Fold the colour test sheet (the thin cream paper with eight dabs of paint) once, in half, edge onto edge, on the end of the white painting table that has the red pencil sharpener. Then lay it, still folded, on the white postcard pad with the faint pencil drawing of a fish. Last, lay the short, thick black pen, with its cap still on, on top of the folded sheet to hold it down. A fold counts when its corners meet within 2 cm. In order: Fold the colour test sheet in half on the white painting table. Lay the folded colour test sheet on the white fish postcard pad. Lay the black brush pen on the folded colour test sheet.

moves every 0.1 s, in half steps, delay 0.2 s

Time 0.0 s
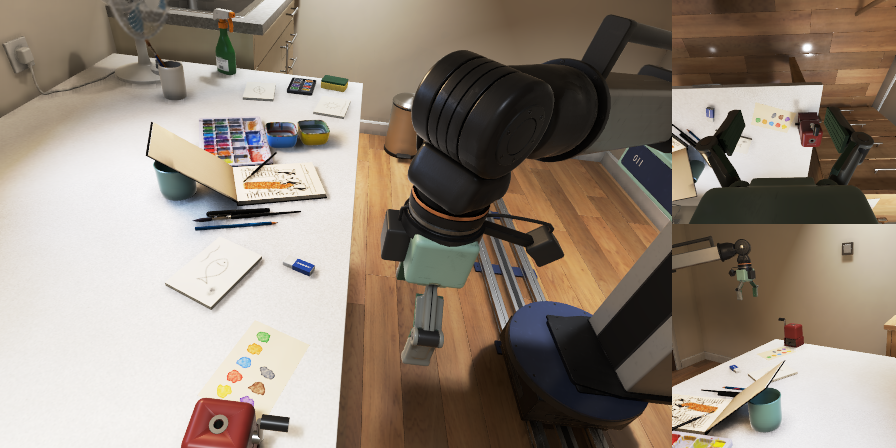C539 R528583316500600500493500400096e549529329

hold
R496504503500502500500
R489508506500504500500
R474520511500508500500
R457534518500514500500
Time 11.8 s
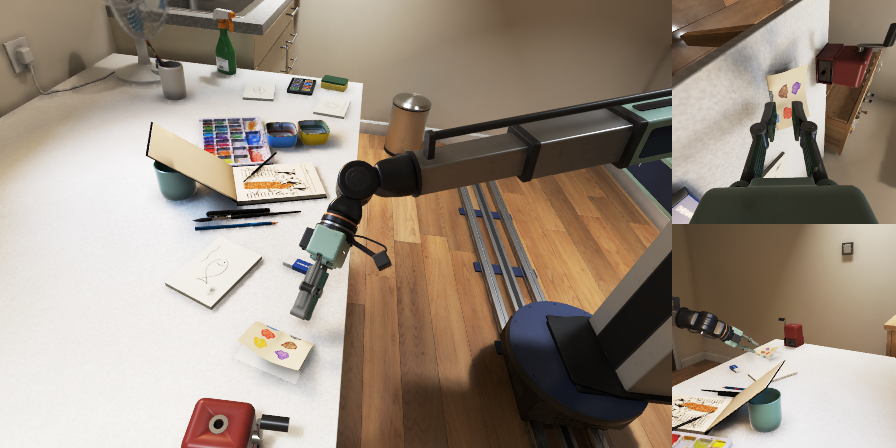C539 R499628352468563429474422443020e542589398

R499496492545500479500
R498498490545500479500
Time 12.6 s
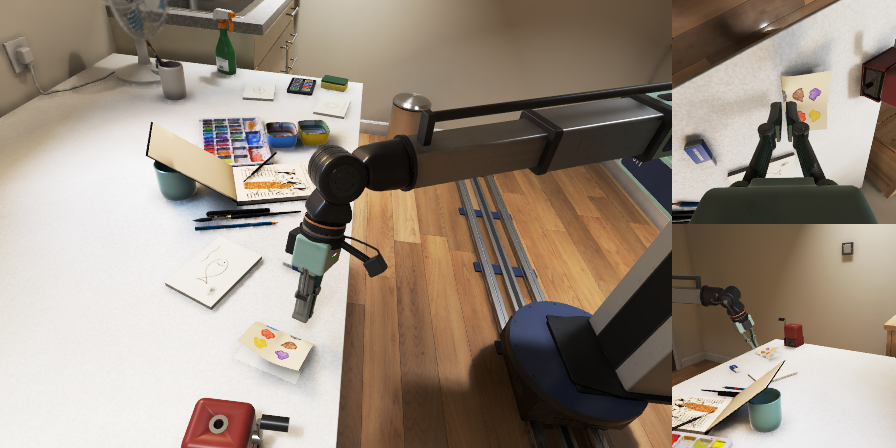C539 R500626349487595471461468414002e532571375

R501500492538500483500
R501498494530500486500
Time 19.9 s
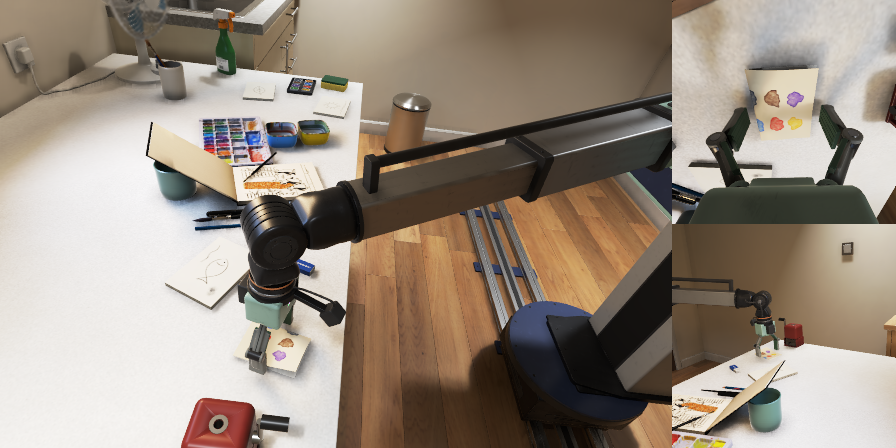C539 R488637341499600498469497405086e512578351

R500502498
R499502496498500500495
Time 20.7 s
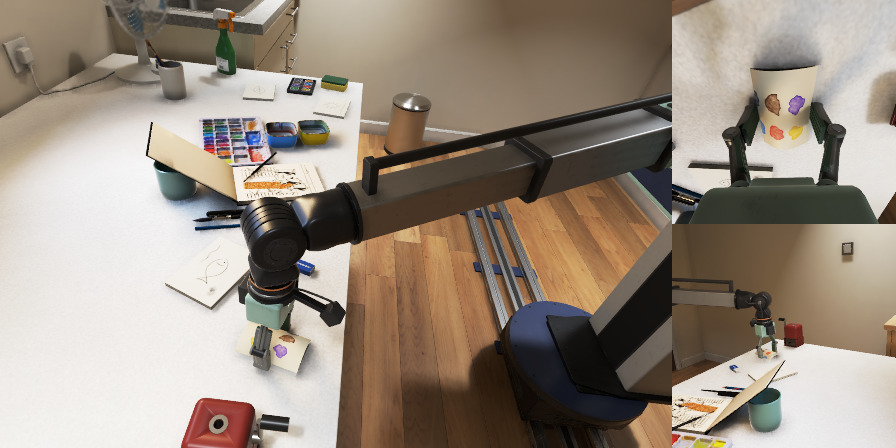C539 R488637341499600498469498405065e512578352

R500496498
R500490498
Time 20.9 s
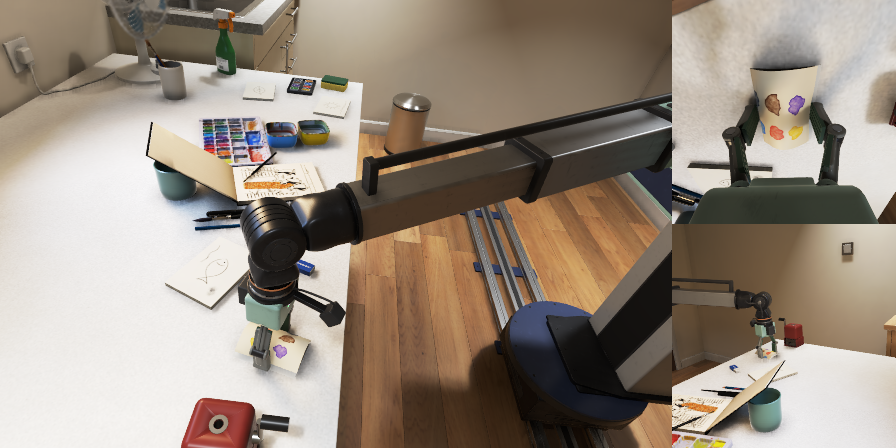C539 R488637341499600498469498405065e512578351

R500478500
R500466500
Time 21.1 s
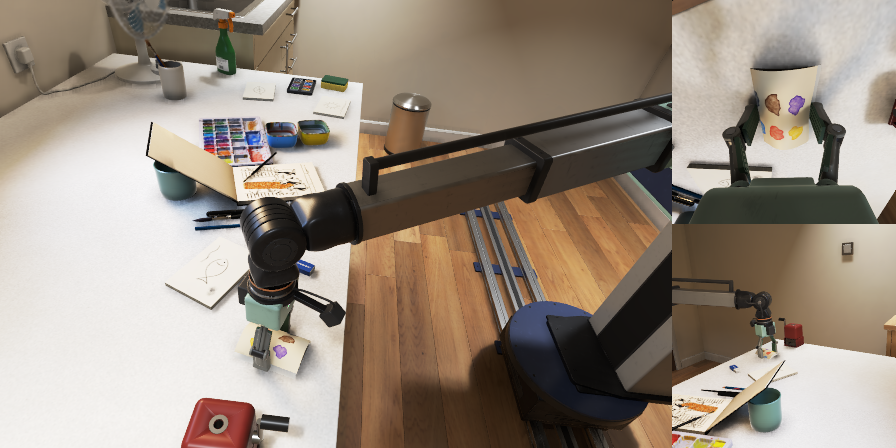C539 R488637341499600498469498405065e512578351

R500454502
R500448500
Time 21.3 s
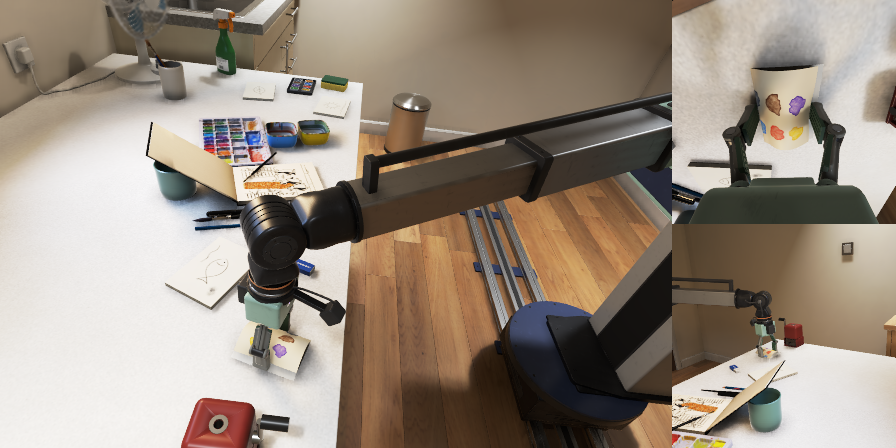C539 R488636341499600497469497405065e512577351

R500452500
R500464500
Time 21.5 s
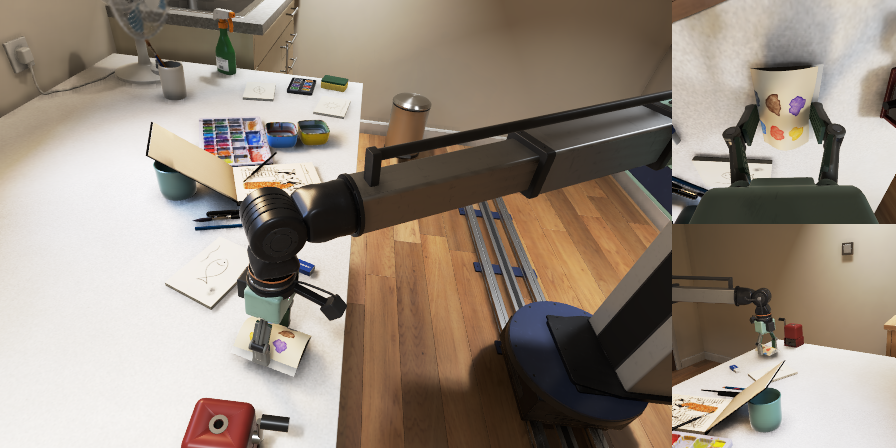C539 R488632341499600497469497405065e512574352

R500480500
hold
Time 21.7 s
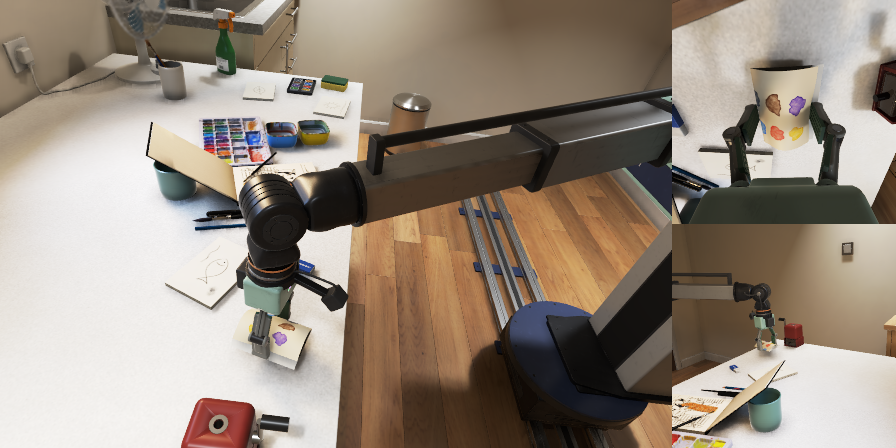C539 R488628341499600497469497405065e512569352

hold
hold
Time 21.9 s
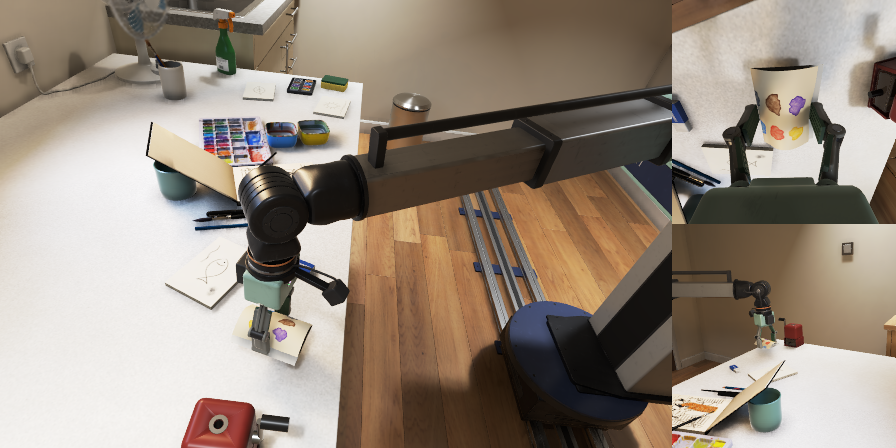C539 R488625341499600497469497405065e512567352

R495498507
R488498514500502500500
R475494531500504500500
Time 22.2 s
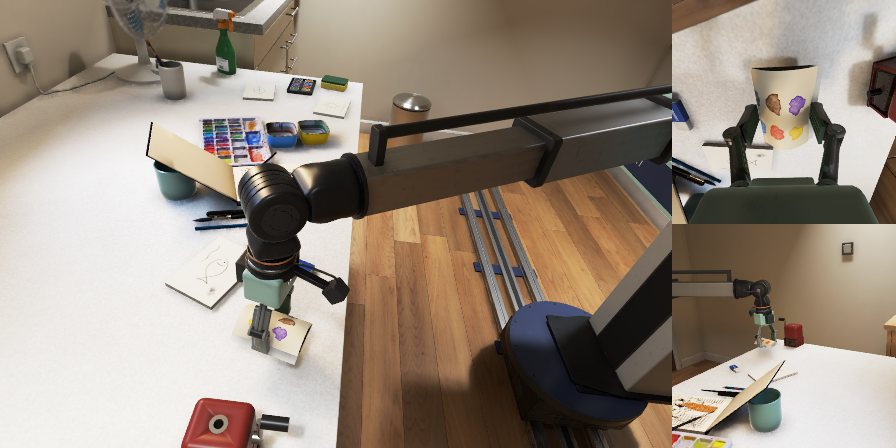C539 R488625341499600497469497405065e512567352

R464492545500506500500
R452490560502508500500
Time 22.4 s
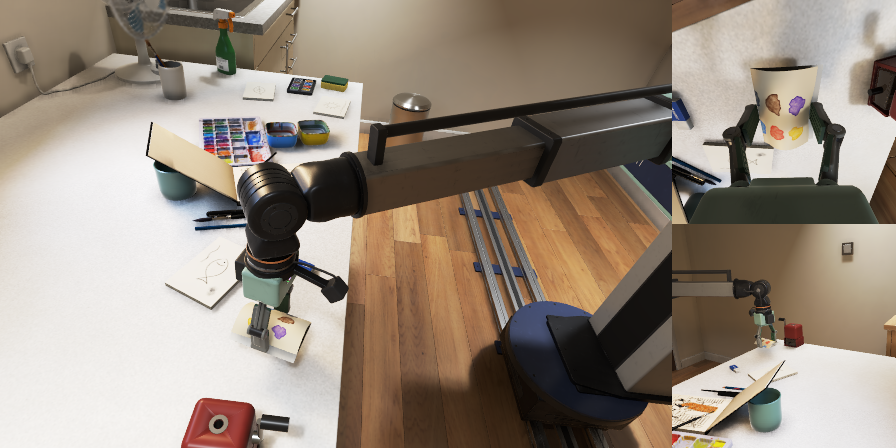C539 R487625342499600497469497405065e511567352

R443490567502508500500
R438492572502510500500
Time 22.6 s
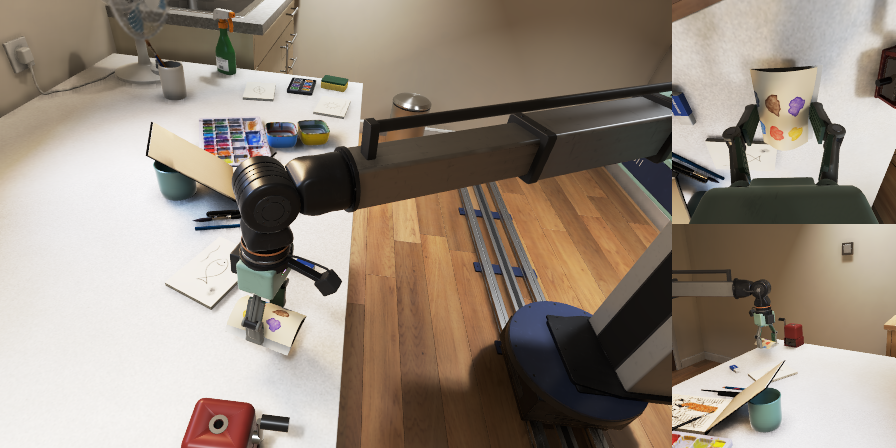C539 R485624345499600497467497406065e509566355

R439494576502510500500
R439498576502510500500
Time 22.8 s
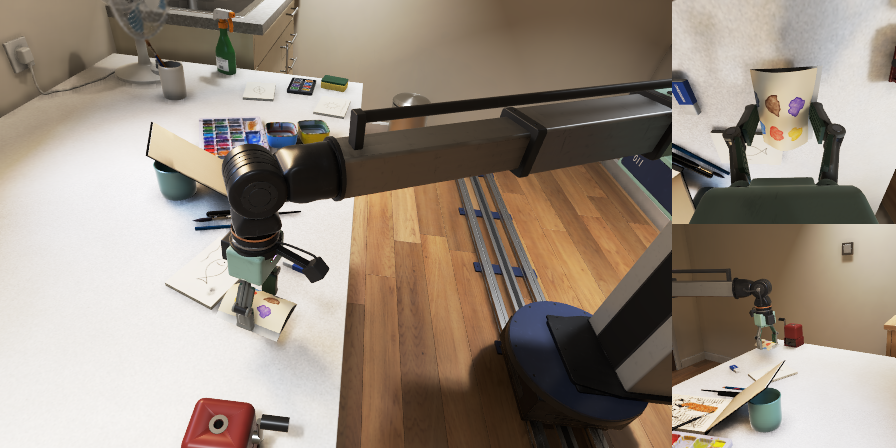C539 R480623350499600498465498406065e504566360

R439504576502510500500
R439510576500510500500
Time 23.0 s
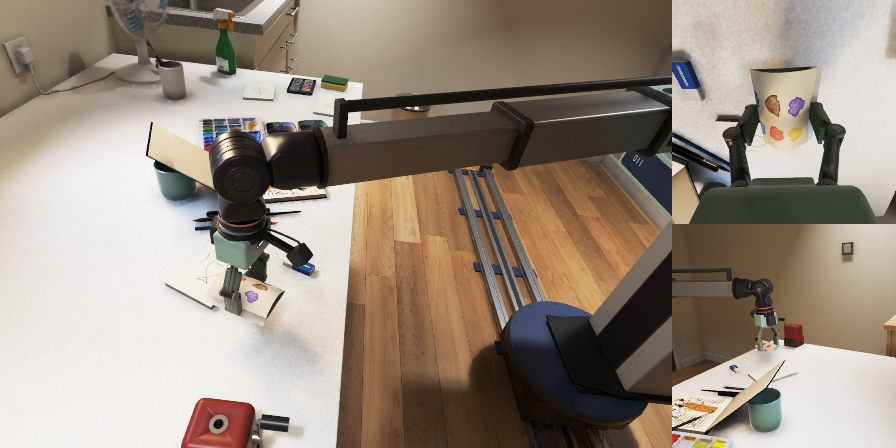C539 R475623357499600498462498407065e499565365

R441516576500510502500
R446516569502508502500
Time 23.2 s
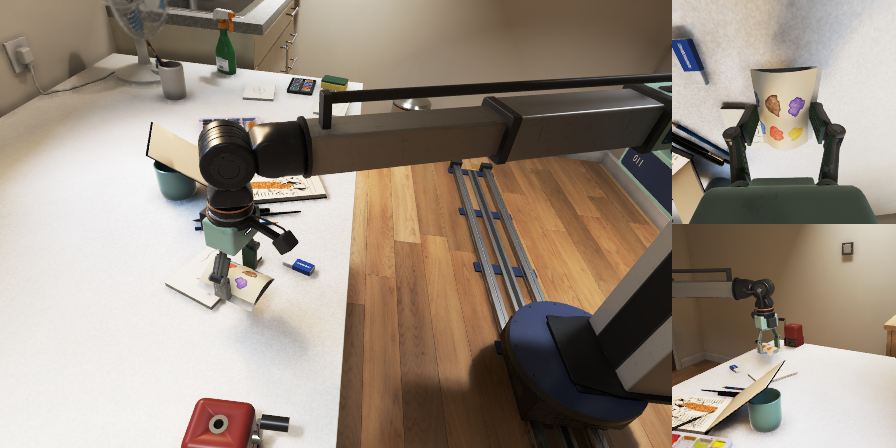C539 R470623363499600499460499409065e494565371

R452514562502508502500
R464510545
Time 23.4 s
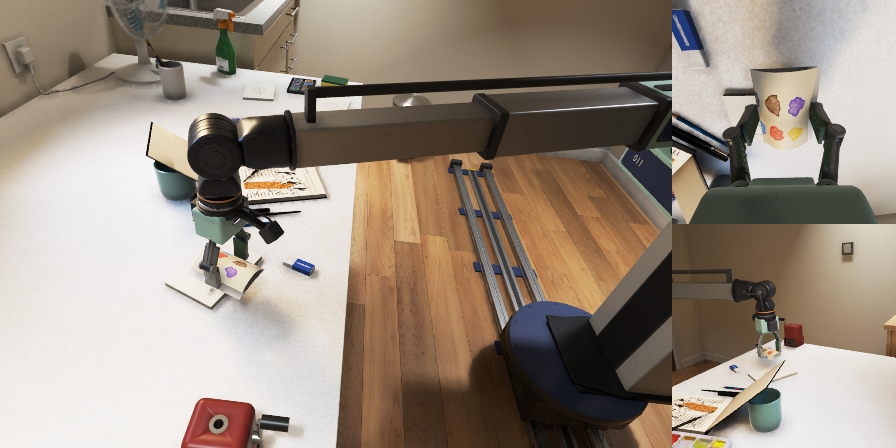C539 R465624370499600499457499410065e489566377

R474506533500504500500
hold
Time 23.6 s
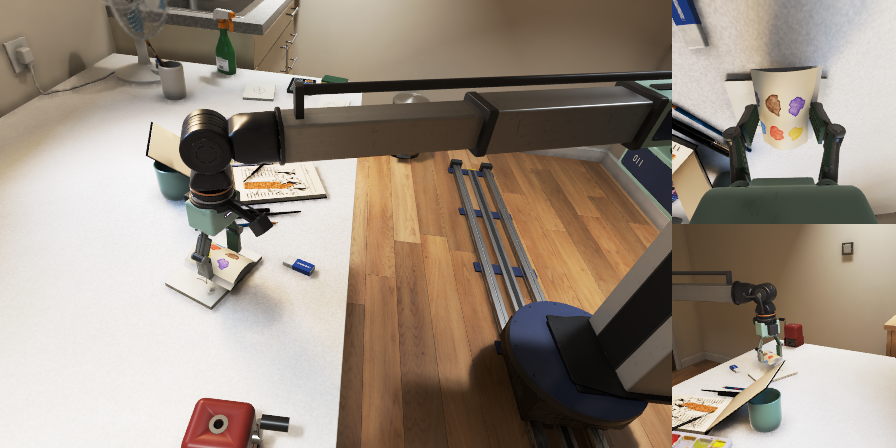C539 R460625375499600500455499411065e485567381

hold
hold
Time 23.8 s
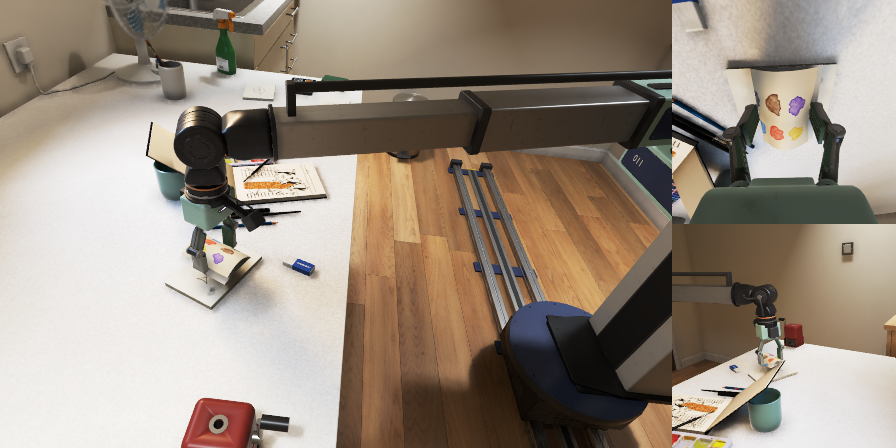C539 R458626379499600500454499411065e483568384

hold
R500510498
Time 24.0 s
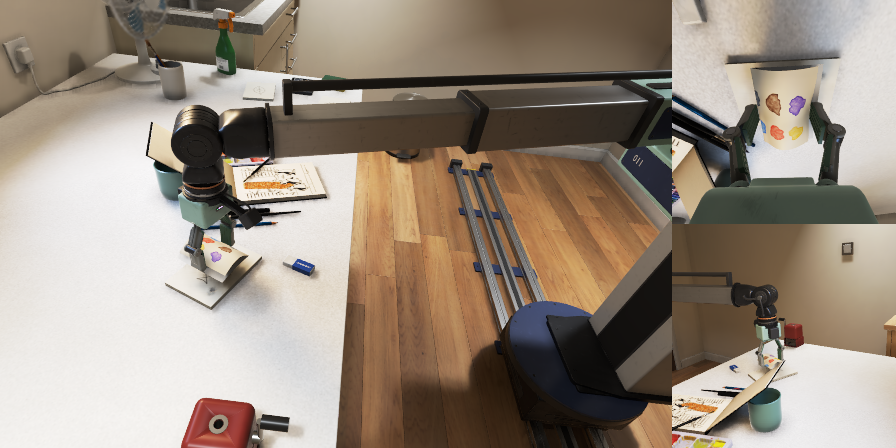C539 R457626380499600500453499412065e482568385

R500522498
R498536498
R498542500
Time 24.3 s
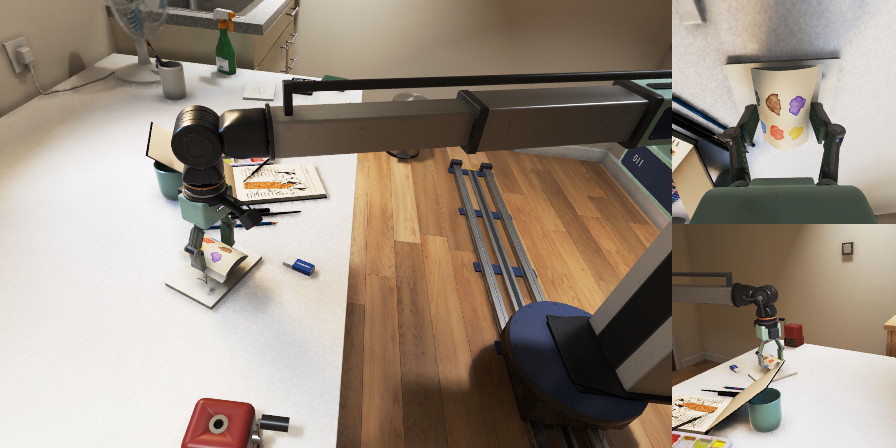C539 R457627380499600500453499412065e482568385

R500536500
R502528502500500500506
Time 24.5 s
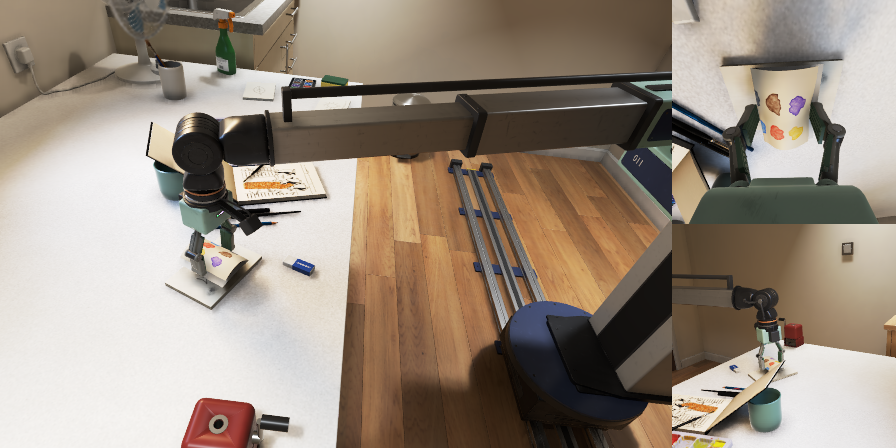C539 R457630379499600500453499412065e482571385

hold
R500508500
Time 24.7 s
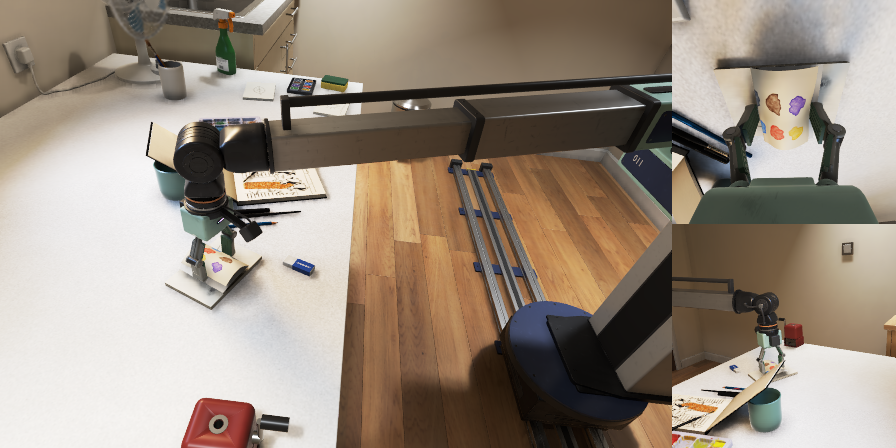C539 R457633379499600500453499412065e482574385

hold
R500502498500500500510
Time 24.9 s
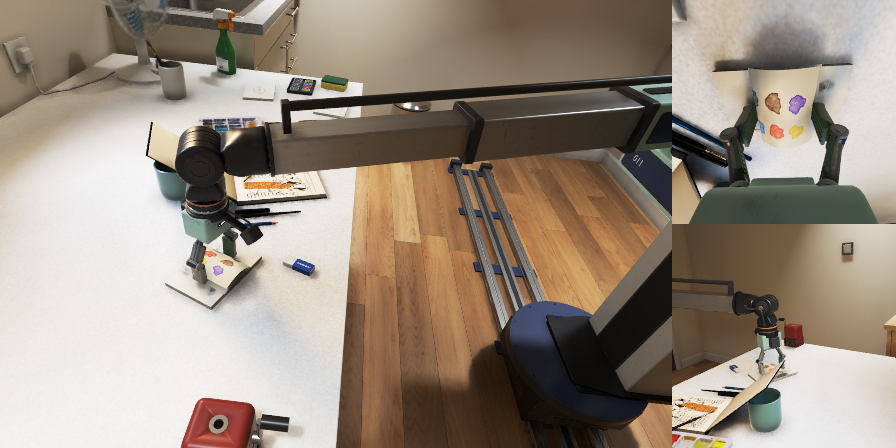C539 R457634380499600500453499412071e482575385

R500502498
R497502496500500500510
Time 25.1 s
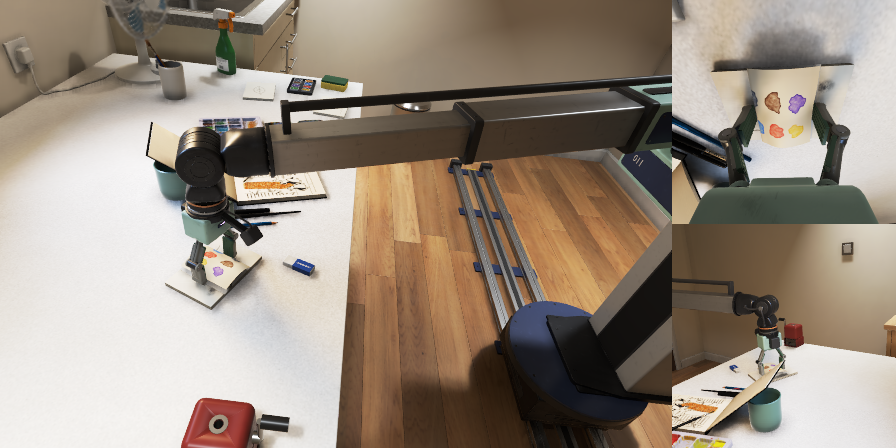C539 R457635379499600500453499412074e482576385

R497506496
R497506494
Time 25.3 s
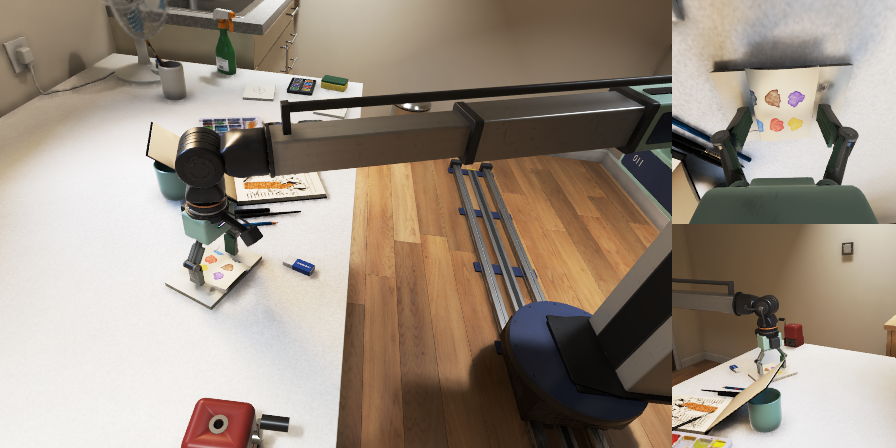C539 R457635379499600500453499412084e482576385

R497500496
R497488496
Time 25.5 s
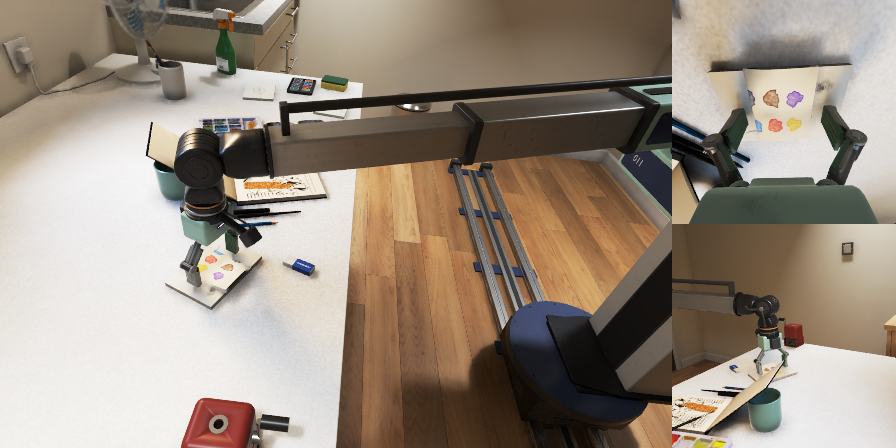C539 R456635379499600500453499412090e481576384

R500466498
R500450500
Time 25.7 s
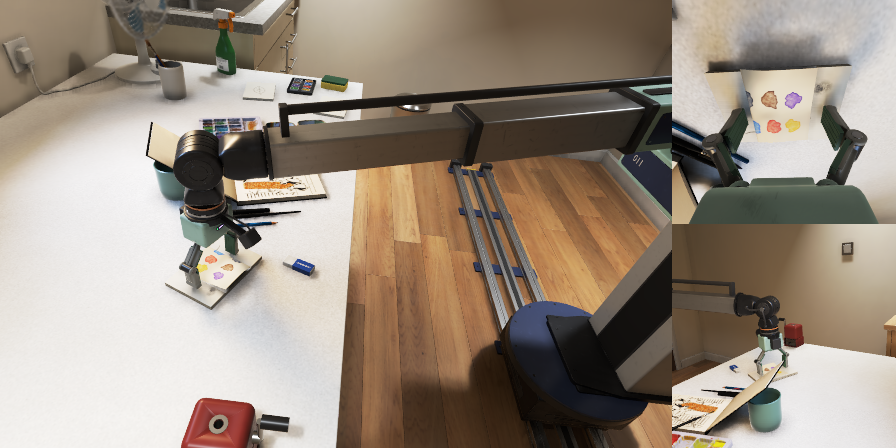C539 R456635379499600500453499412090e481577384

R500446500
R500456500
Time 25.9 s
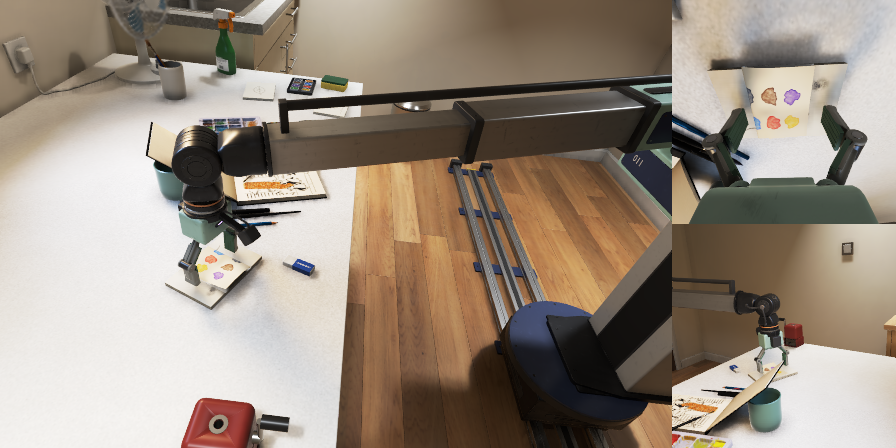C539 R456633378499600500453499412090e481575384

R500474500
R500486500
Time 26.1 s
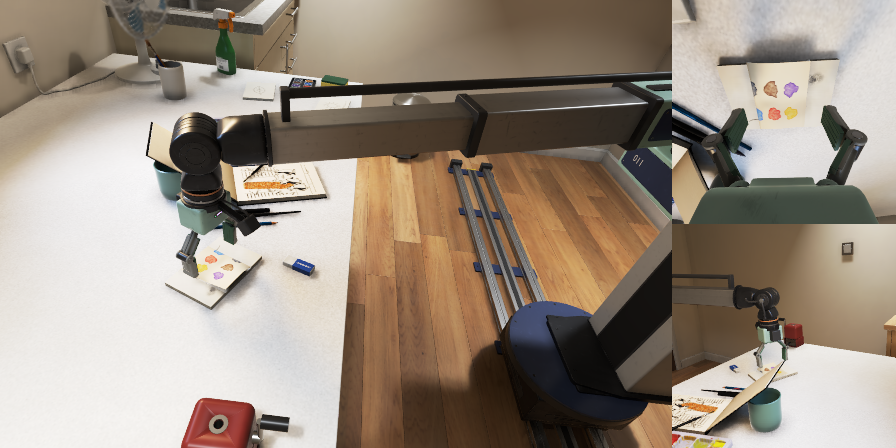C539 R456628378499600500453499412090e481570384

hold
hold
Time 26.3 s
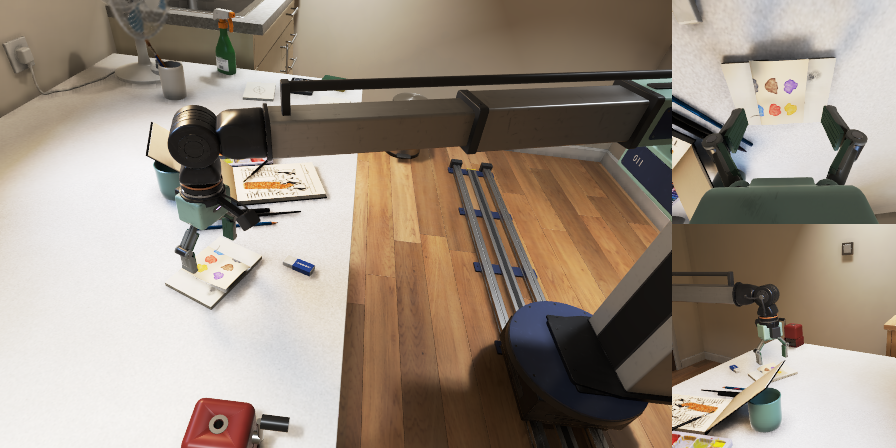C539 R456625378499600500453499412090e481568384

hold
R501500508498498500500
R501498518496492501489
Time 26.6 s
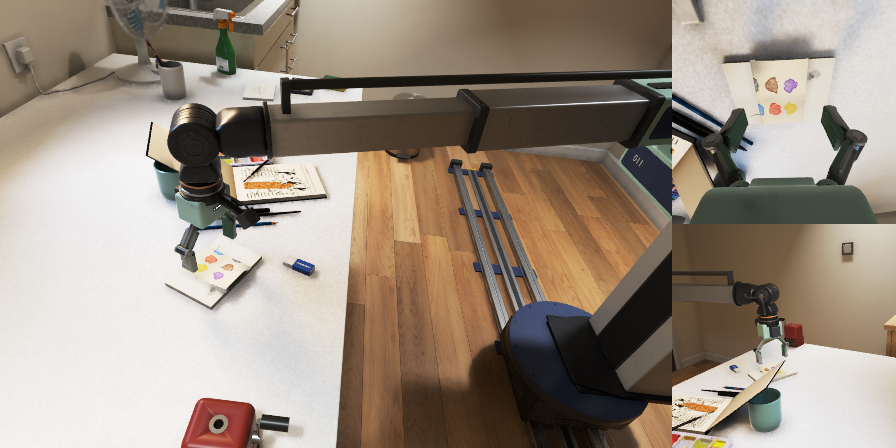C539 R456625378499600500453499412090e481567384

R503496538494484501500
R504494556490478500479
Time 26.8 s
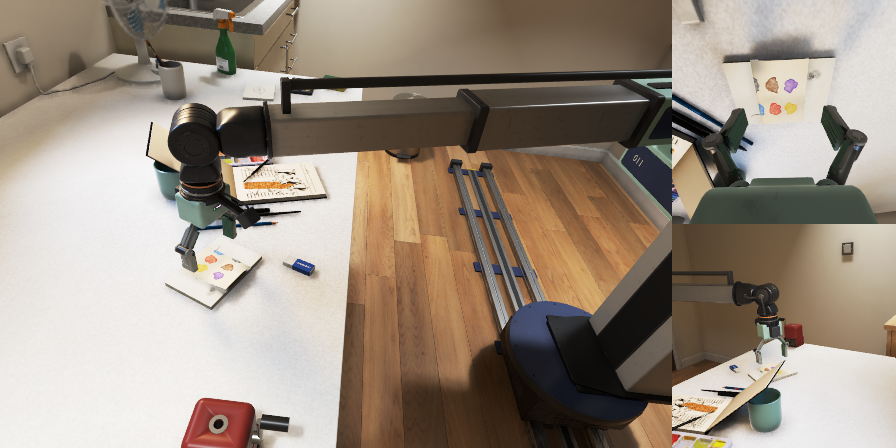C539 R456625379499600499454499411090e481567384

R506494574486472501500
R506492586484466501488
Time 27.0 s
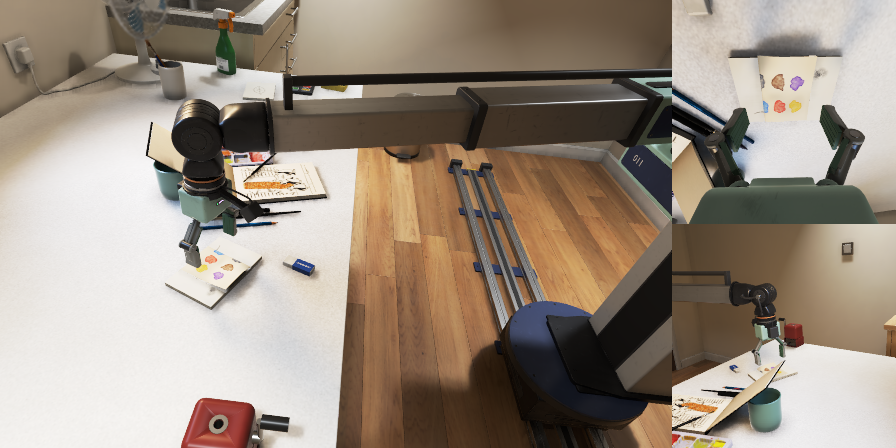C539 R457625382499600497458497409080e482567387

R507492592484462503500
R506490597482462503489
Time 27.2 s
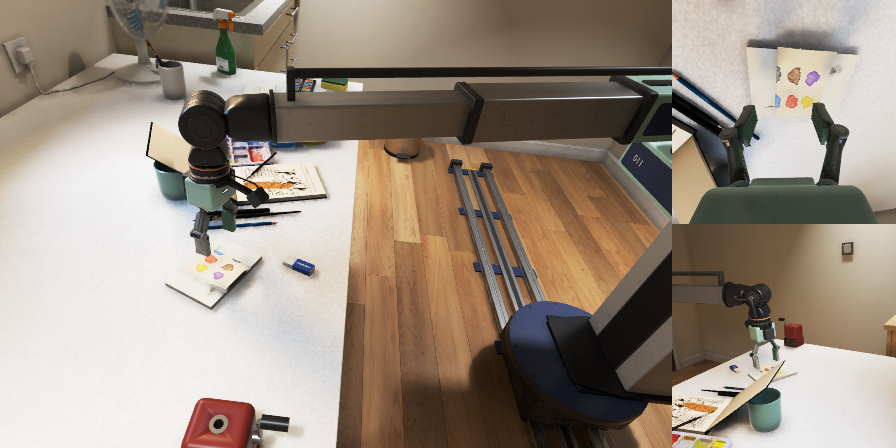C539 R457624389499600493466493406066e482567394

R508492596482462501500
R507492594482462501489
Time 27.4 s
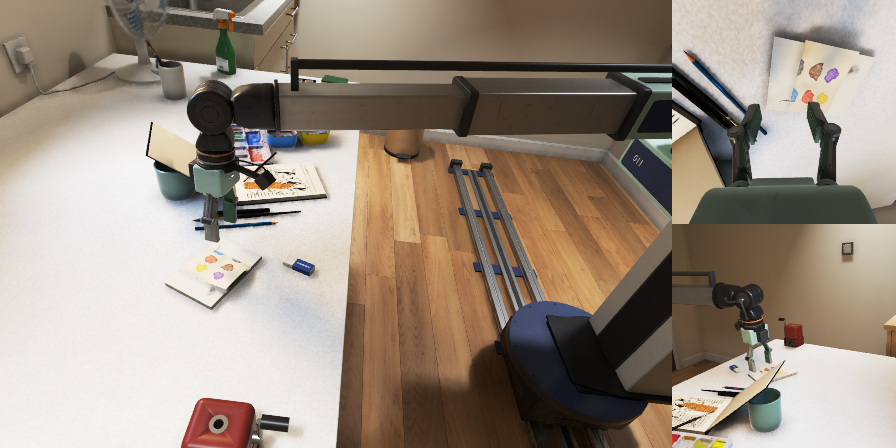C539 R458623396499599488477488403055e483566404

R507492594484462501500
R507492594484462501490
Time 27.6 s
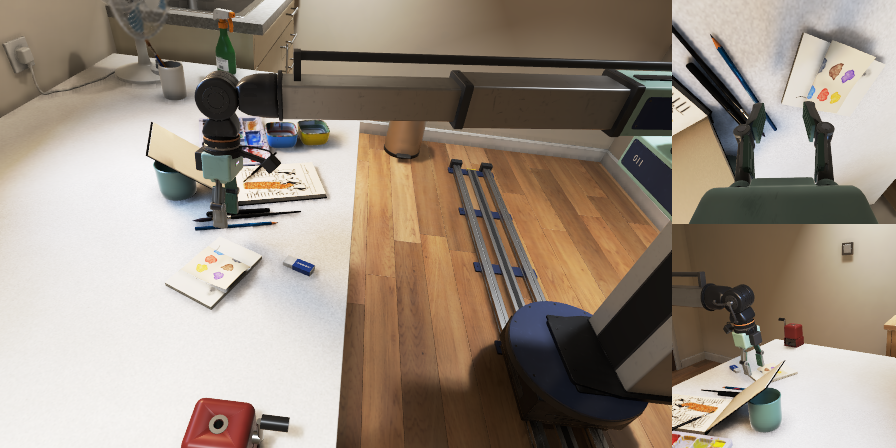C539 R458623405500598483488483402045e483566414

R507494592484464501500
R505498584484466501495
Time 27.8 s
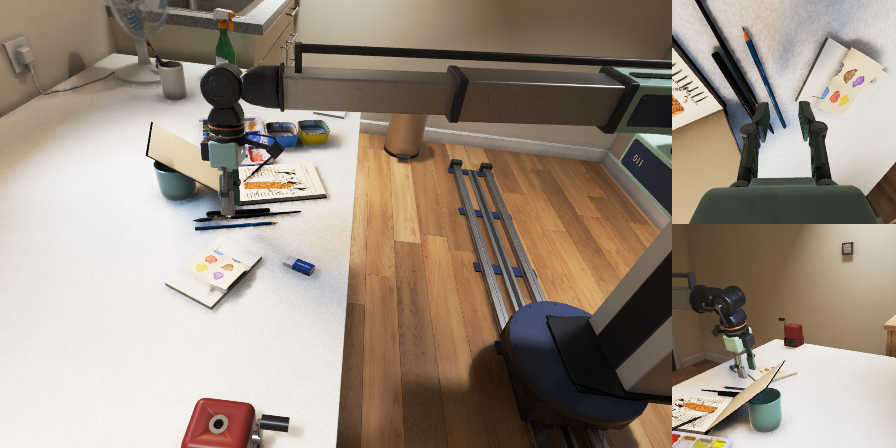C539 R459622413502598478499478402034e483566424

R506506568486470501500
R505514550490476500500
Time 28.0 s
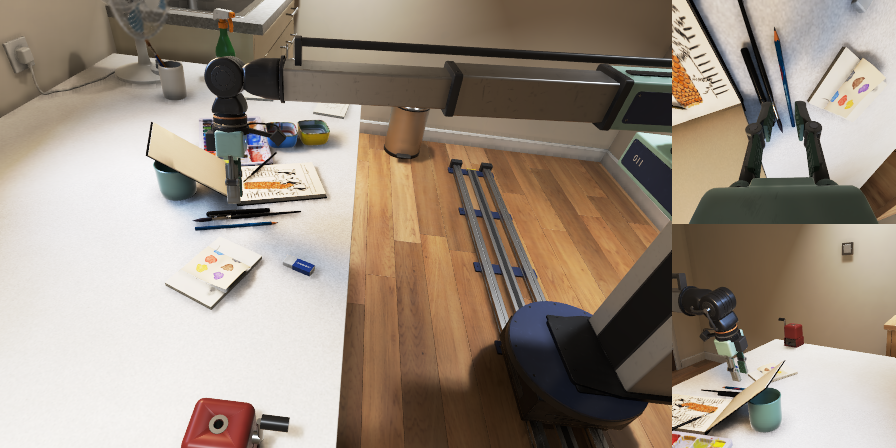C539 R459621420504596474510473404024e482566433

R505520529494486501500
R502520512496492501500
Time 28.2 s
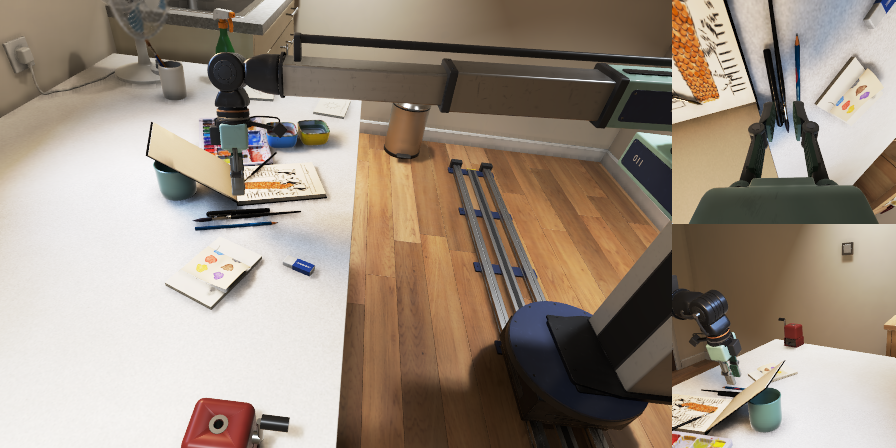C539 R460622426507595470518469407022e481566441

R502514502
hold
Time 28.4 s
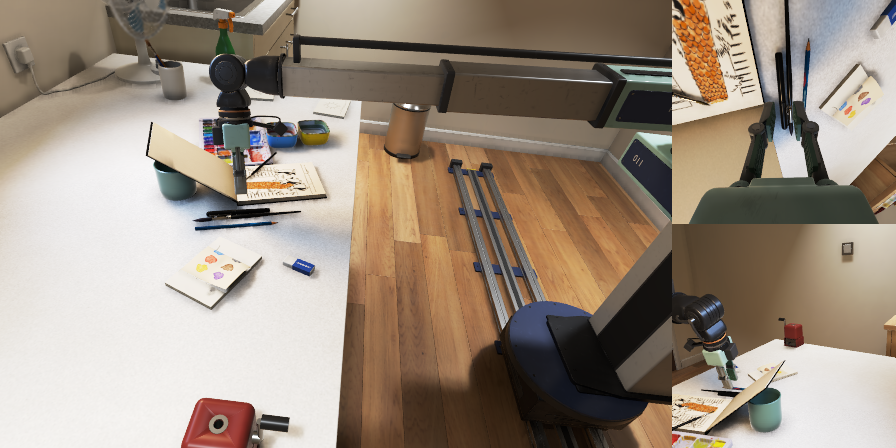C539 R460624429508595469522468408022e481568445

hold
hold
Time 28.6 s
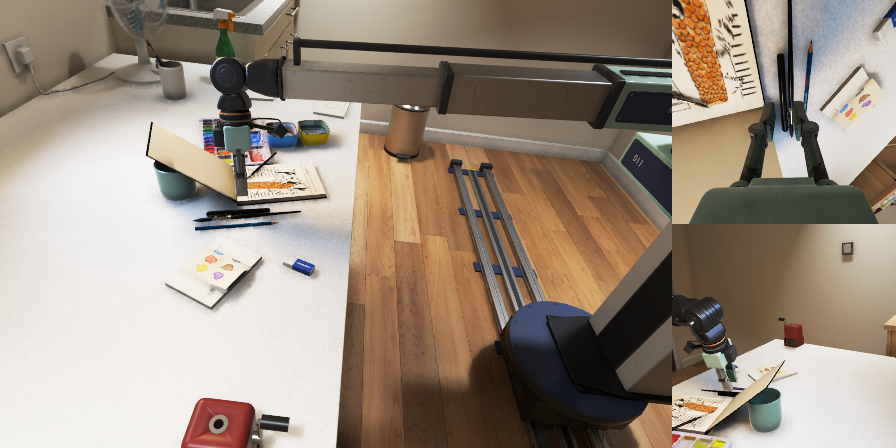C539 R460625429508594468523467408022e481570445

R502510498
R501522494
R504536489
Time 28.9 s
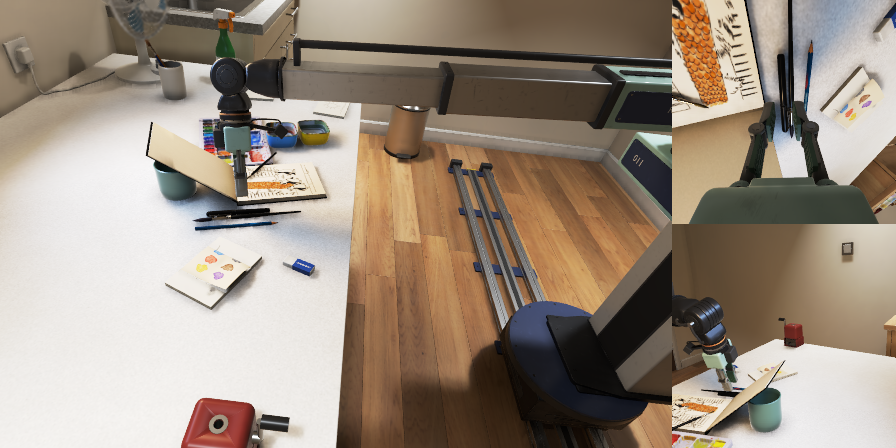C539 R460625429508594468523467408022e481570445

R504544487
R504540489
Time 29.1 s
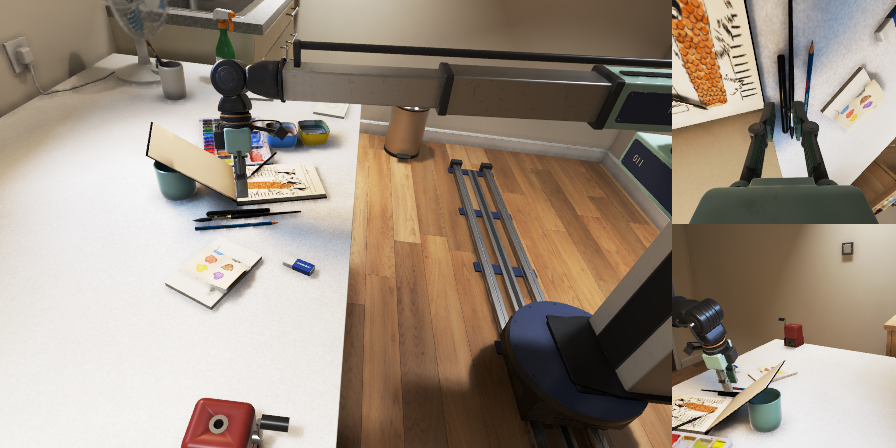C539 R461626428508594468523467408022e481571445

R502532491
R501520494
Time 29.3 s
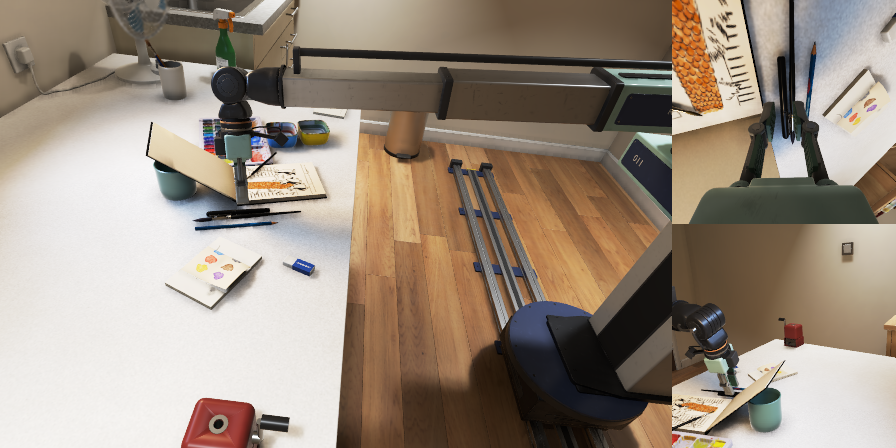C539 R461630427508594468523467408022e481574444

R501514494500498500496
R500510498
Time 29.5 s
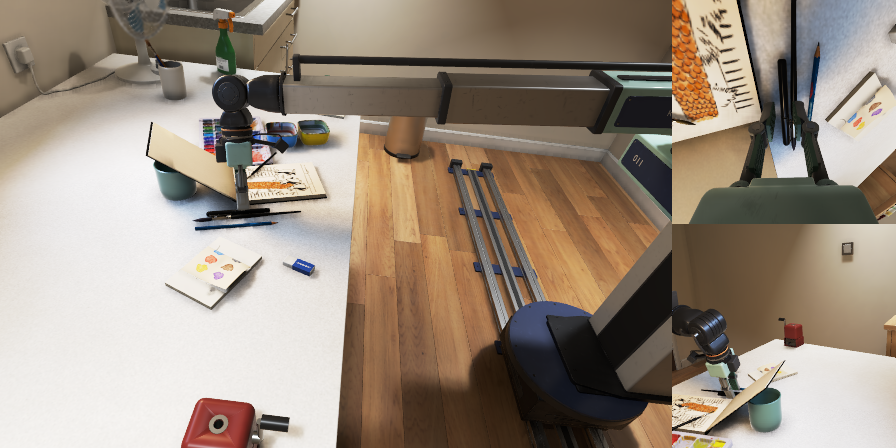C539 R461633427508594468523467408022e481577443

R500506502500500500492
R499504504
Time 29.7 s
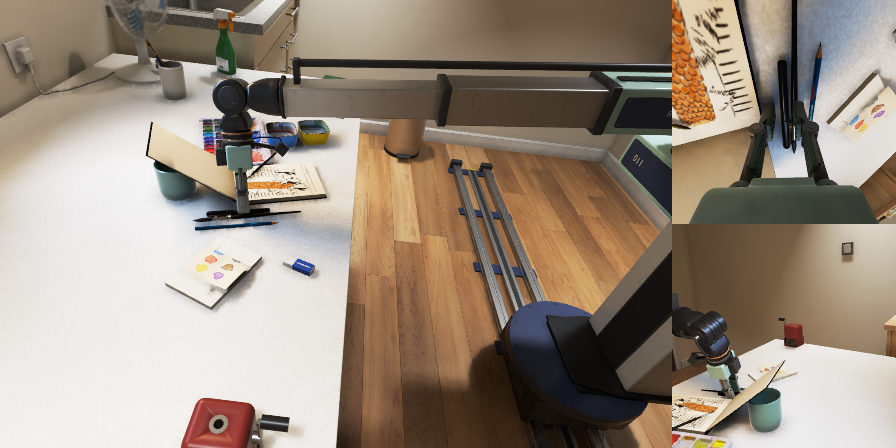C539 R461634426508594468523467408022e481578443

R499502504
R499502504504500501500
